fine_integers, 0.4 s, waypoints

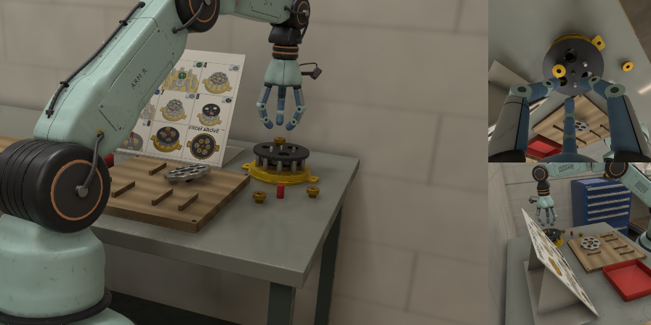R 487 -355 130, 0 0 -100, -100 8 0, 35, tips 0 -25 147, 22 13 147, -22 12 147. Base. Camera -703 -243 409, 95 -3 -31, -1 -100 6
48685,-35483,12996,21255,-23127,-41,3499,0,-2550,14657,2211,1271,14699,-2221,1250,14666,0,0,0

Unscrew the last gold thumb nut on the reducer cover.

51275,-36151,11454,16408,-26842,44,3509,0,-2532,14703,2243,1285,14709,-2252,1263,14676,-17,-6,0
